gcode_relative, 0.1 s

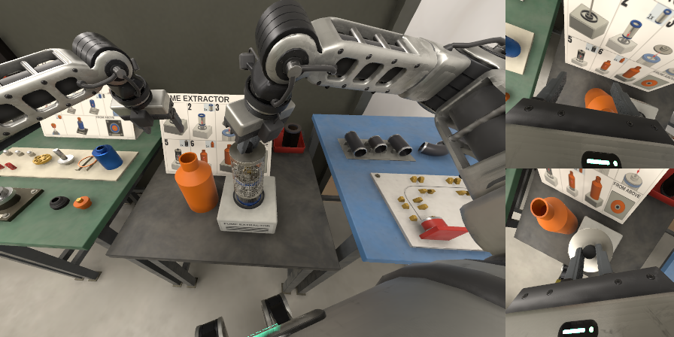R 400 -102 280, 36 12 -92, 33 -95 0, 23. L 584 94 247, 41 -10 -91, -23 -97 0, 82. Base. Head -17 47. Camera 116 -24 516, 65 -20 -73, -30 -95 0

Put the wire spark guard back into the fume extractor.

T1 G91 G1 X0.4 Y0.2 Z-10.6 A0.0 B0.0 C0.0 S0.0
